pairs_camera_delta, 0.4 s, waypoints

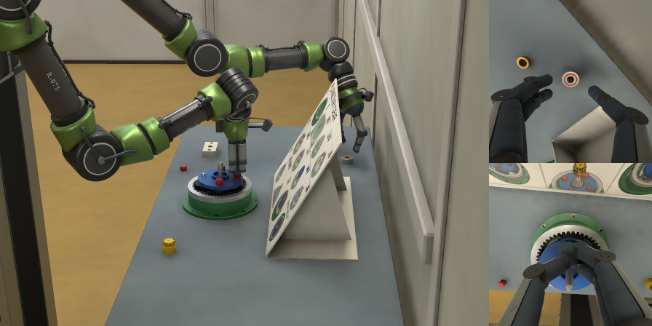R -18 18 1903, 3 92 40, 9 39 -92, 0, tips 0 8 137, 12 -7 140, -12 -7 140. L 273 -54 2124, 2 92 40, 54 32 -78, 51, tips 0 35 145, 12 -34 146, -12 -33 147. Base. Camera 852, -2 -92 -39

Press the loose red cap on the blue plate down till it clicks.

R: position x=-3 y=+12 z=+3 rotation rx=-0.2 ry=-0.1 rz=+0.3 thumb thumb_x=+0 thumb_y=+12 thumb_z=-8 index index_x=+0 index_y=-10 index_z=-6 middle middle_x=+0 middle_y=-9 middle_z=-4 | L: position x=+0 y=+0 z=+0 grip=+1 thumb thumb_x=+0 thumb_y=+0 thumb_z=+0 index index_x=+0 index_y=+0 index_z=+0 middle middle_x=+0 middle_y=+0 middle_z=+0 | base forward=+0 left=+0 turn_left=+0.0
